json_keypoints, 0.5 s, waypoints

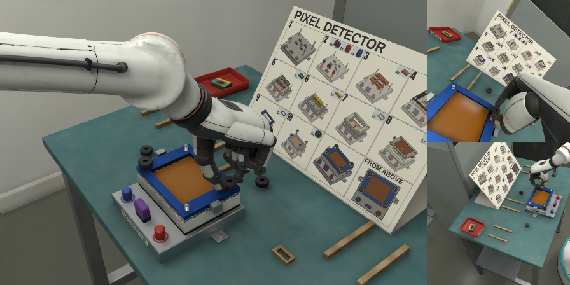R 541 -146 94, 0 0 -100, 95 -30 0, 8, tips 22 47 176, 22 88 178, 9 64 89, -15 61 79, -31 59 72. Base. Camera 68 -517 611, 61 52 -59, 64 -77 -2
{"arm": {"points": [541.2, -146.4, 214.4, 528.2, -141.8, 94.4, 554.7, -150.1, 94.4], "thumb": [21.8, 47.2, 176.1], "index": [22.4, 88.3, 177.8], "middle": [8.9, 64.4, 88.6], "ring": [-14.5, 60.9, 79.4], "little": [-31.0, 59.3, 71.9]}, "base": [0.0, 0.0, 0.000]}

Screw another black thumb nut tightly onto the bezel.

{"arm": {"points": [540.9, -144.8, 215.0, 534.0, -138.8, 94.9, 548.8, -152.3, 95.0], "thumb": [25.2, 68.9, 169.1], "index": [25.8, 64.6, 169.8], "middle": [8.8, 64.5, 88.6], "ring": [-14.0, 60.6, 79.5], "little": [-30.3, 59.3, 71.8]}, "base": [0.0, 0.1, 0.000]}
